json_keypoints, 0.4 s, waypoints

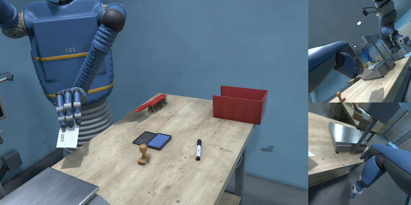R 805 -290 960, 0 0 -100, 100 0 0, 154, tips 26 -17 196, 37 167 198, 7 168 200, -22 169 194. L 704 -34 971, 86 -5 -51, -51 4 -86, 0, tips 27 -63 197, 37 -84 200, 8 -84 198, -22 -82 193. Camera 1718 123 1439, -90 19 -39, 24 97 -8
{"right": {"points": [805.0, -290.5, 1080.0, 717.8, -290.4, 960.2, 891.4, -290.4, 959.7], "thumb": [26.3, -17.3, 196.4], "index": [37.1, 167.1, 198.5], "middle": [7.0, 167.9, 199.6], "ring": [-22.1, 168.5, 193.7]}, "left": {"points": [601.4, -27.6, 1033.0, 699.1, -33.1, 962.8, 709.3, -33.9, 979.9], "thumb": [26.8, -63.2, 197.1], "index": [36.7, -84.3, 199.9], "middle": [7.5, -83.8, 198.2], "ring": [-22.0, -81.9, 193.2]}}

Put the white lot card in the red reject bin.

{"right": {"points": [804.6, -290.3, 1080.2, 717.7, -290.4, 960.2, 891.3, -290.4, 960.1], "thumb": [26.3, -17.2, 196.4], "index": [37.1, 167.0, 198.5], "middle": [7.0, 167.8, 199.6], "ring": [-22.1, 168.4, 193.7]}, "left": {"points": [596.5, 118.9, 1072.6, 689.1, 127.6, 996.1, 700.5, 128.0, 1012.5], "thumb": [28.8, -82.8, 190.1], "index": [36.0, -70.5, 194.6], "middle": [7.0, -80.3, 196.4], "ring": [-21.6, -79.6, 192.2]}}
